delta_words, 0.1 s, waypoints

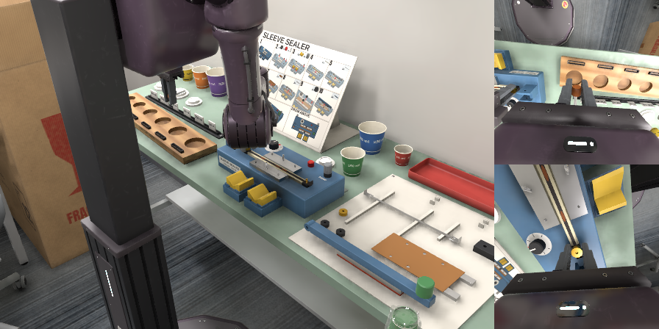R -38 698 1244, 0 100 -1, -91 0 -41, 21. L -256 589 1349, 0 100 -1, -64 0 77, 17. Base. Camera 779, -3 52 85, 100 6 0

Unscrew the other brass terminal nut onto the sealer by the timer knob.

R right 1 away 2 ccw 35 close 21 L right 0 ccw 1 close 17 B500500500
